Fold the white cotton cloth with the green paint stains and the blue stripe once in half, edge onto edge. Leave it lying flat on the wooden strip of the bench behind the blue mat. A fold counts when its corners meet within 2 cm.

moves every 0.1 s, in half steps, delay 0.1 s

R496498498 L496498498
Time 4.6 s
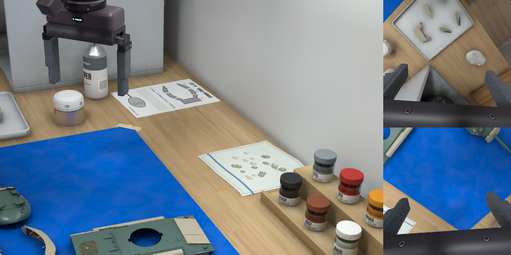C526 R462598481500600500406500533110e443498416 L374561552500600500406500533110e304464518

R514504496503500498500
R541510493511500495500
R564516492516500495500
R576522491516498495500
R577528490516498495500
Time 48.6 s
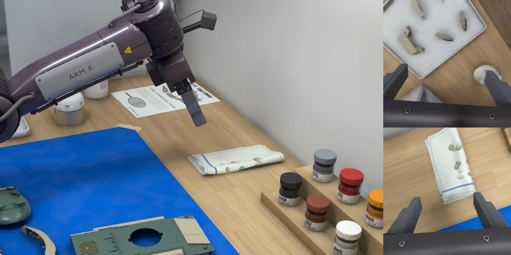C526 R506621509541591508518500402080e425600463 L374601552500600500406500533110e305504518

R496496498
hold
hold
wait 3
R494494499
hold
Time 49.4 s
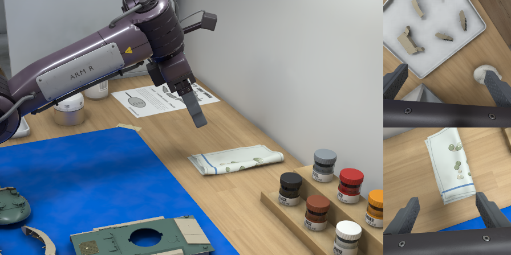C526 R506621509541591508518500402080e425600463 L374601552500600500406500533110e304504518

hold
hold
hold
hold
hold
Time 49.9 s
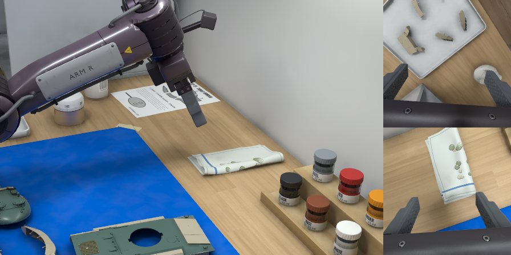C526 R506621509541591508518500402080e425600463 L374601552500600500406500533110e304504518

hold
hold
hold
hold
hold
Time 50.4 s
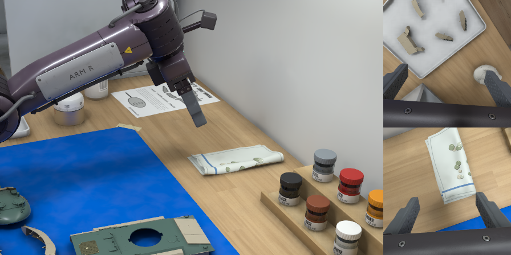C526 R506621509541591508518500402080e425600463 L374601552500600500406500533110e304504518

done
